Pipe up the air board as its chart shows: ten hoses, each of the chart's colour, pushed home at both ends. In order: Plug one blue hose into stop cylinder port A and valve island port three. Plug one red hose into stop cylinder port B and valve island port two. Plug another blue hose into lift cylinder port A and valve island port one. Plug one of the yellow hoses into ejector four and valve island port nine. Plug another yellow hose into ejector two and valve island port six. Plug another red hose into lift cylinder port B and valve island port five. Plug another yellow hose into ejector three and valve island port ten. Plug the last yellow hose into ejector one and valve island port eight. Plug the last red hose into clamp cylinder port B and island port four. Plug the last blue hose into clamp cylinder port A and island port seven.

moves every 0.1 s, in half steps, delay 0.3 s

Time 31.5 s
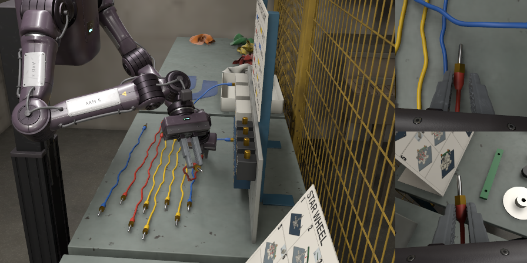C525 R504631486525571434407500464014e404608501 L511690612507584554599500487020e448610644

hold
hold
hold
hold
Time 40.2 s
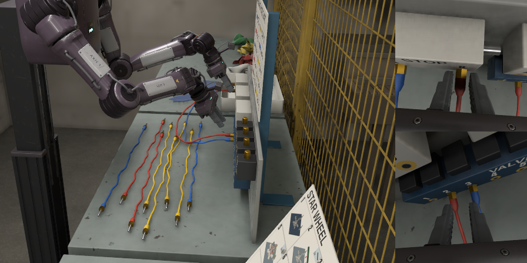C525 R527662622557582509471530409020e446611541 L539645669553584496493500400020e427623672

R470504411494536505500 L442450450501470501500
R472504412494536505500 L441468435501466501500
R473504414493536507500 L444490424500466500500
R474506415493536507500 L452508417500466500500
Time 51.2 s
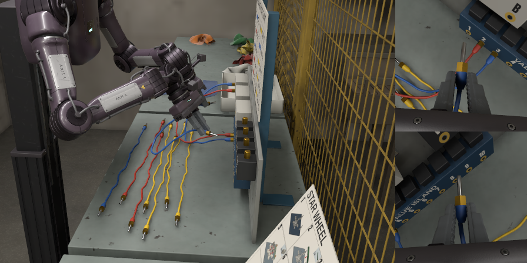C525 R513649580559580489449526418014e425613516 L512645633548584525547500412014e429619687

R515528605513476496500 L516490547501528499500
R513532604513478496500 L515492546501528499500
R515534603513478496500 L518494546500530500500
R516538598513476496500 L524500535500530500500
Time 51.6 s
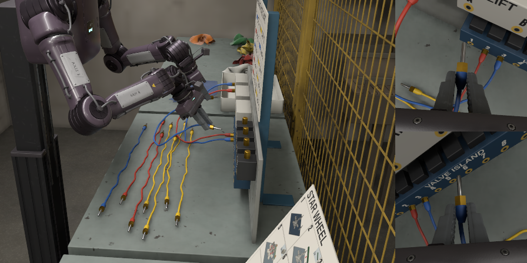C525 R516655604561579507465535413014e436612525 L516643644552584513524500403014e418621688

R517544596513476496500e530496559 L532508520500530500500
R518548589511478498500e528494561 L533512500501522499500
R520552579511480498500 L522514480500510500500e530492521
R515552562509484498500 L511510479e522492524
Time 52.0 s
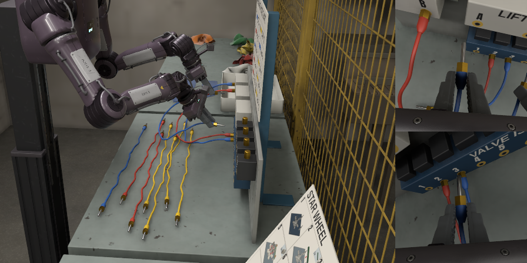C525 R520664627560576525481543412014e443612537 L521643653554584500501500400014e415624677

R511542542506492497500 L501502489
R505528520
R498512504
hold
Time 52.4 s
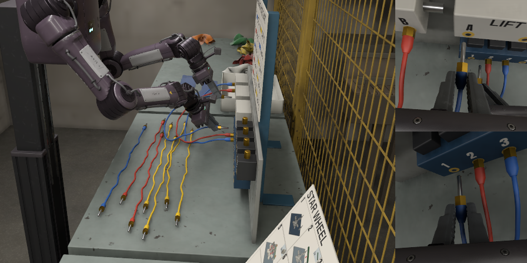C525 R525675643557573537494549413014e447611550 L526646651554584496494500400014e418623681

hold
R499498499
L499498499
hold
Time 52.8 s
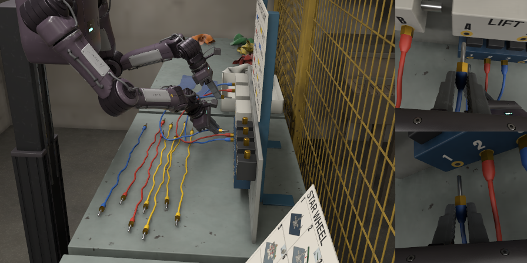C525 R525678645557573538494550414014e446611551 L525646650554584496494500400014e418623680

R499498496 L496496496
hold
hold
hold
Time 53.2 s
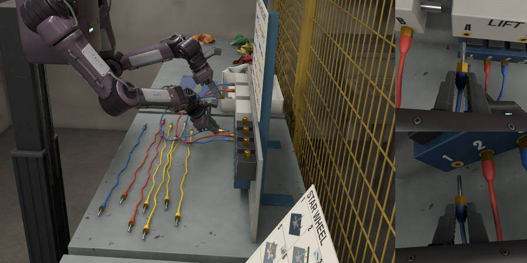C525 R525678645557573538494550414014e446611551 L526646651554584496494500400014e418623680

hold
hold
hold
L497498497
hold
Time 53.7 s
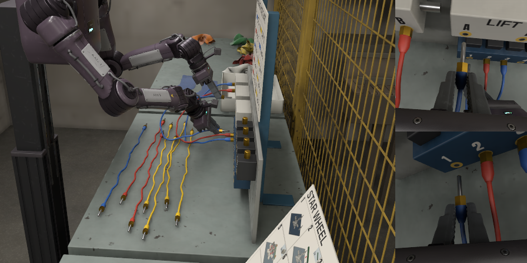C525 R525678645557573538494550414014e446611551 L525645650554584496494500400014e418623680

R503496497 L503498497
R513494496 L510498496
R519494497 L514498495
R520496495 L516496497
R524496497 L514496498
R533492495500498500500 L509496498
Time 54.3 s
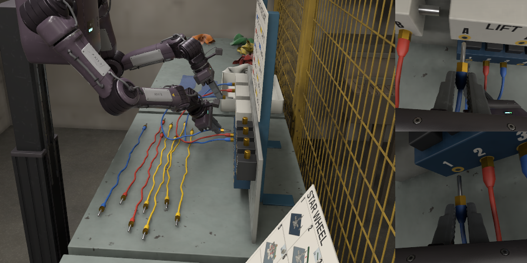C525 R528678645557573538494550414014e447610553 L528645650554584496494500400014e421623680

R539492492 L506498497
R549492491 L506498497
R547490492 L513496496
L527494497
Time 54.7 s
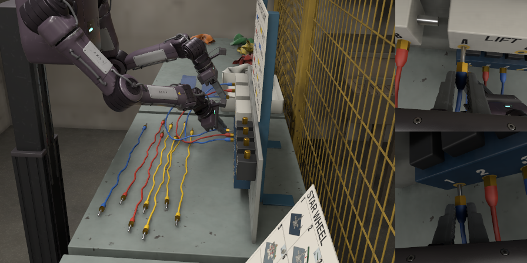C525 R533677644555574539495550413014e450608556 L530645650554584496494500400014e423622680

R524490494 L537494496500500497500
R516490494 L544494495
R514490495 L540492496
R517490495 L533492497
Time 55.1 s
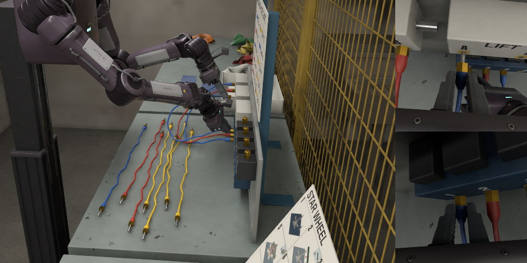C525 R536678644554574539495549413014e451606559 L533645649553585497493500400015e427622679

R516490494 L516490499
R510490493 L509490498
R507490493 L504490499
R507490493
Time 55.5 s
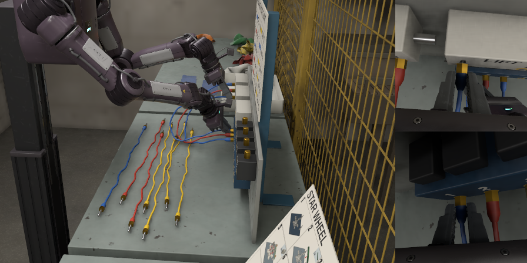C525 R536678644555574539495549413014e451606559 L536645649552585497493500400014e430621678

hold
hold
R509490495502504496510 L506490497500500494510
R509490495502504496506 L506490497499500496506
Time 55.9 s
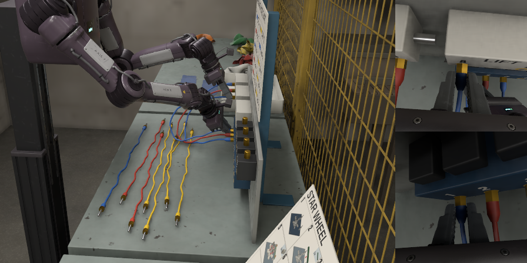C525 R536678644555574539495550413014e451607558 L536645649552585497493500400014e429621678

hold
hold
R502496496
hold
R479490495499502499500
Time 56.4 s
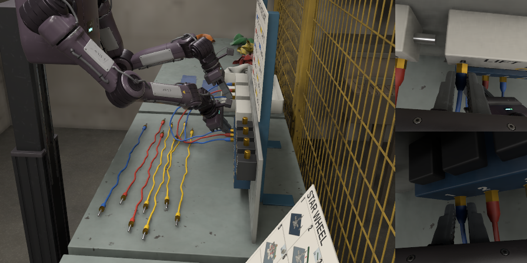C525 R538676644556573539494550414020e451606557 L537645649553585496493499400020e430621678

R453476486497506500500e489514458
R432468473496514504500e480520448
R425466462494526508500e471522456
R426468454492534510500
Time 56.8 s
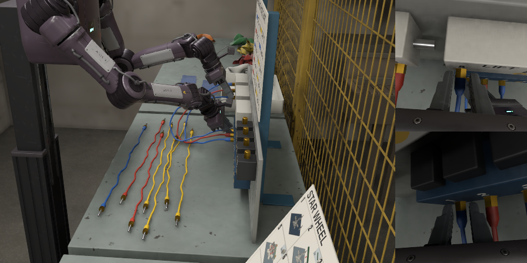C525 R535675643557573537493550413020e449609552 L537644649554584496493499400020e429621679

R428472447491536508500
R432474440491536508500
R434478433491536511500
R440482425491536511500
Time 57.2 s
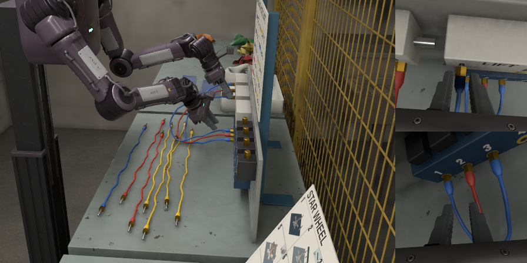C525 R519668634559578522473545415020e442613543 L537644649554584496493500400020e429621679

R444486418491536511500
R450490413490536509500 L489484497501498499500
R458492409490536509500 L473460494501494499500
R463496406491536511500 L458446489500484500500
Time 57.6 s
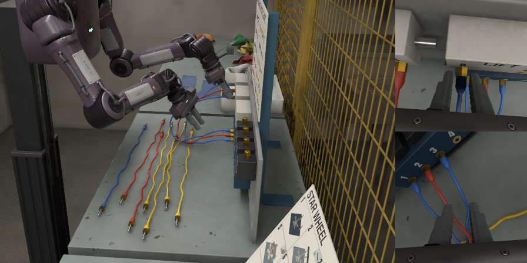C525 R505664619556583501448536423020e436615535 L537644649554584496493499400020e429621679

R466500404491536511500 L448448482500472500500
R474502402490536509500 L445462472500464500500
R478504404488536511500 L444480462500462500500
R479506406489536512500e468504480 L447500454500462500500
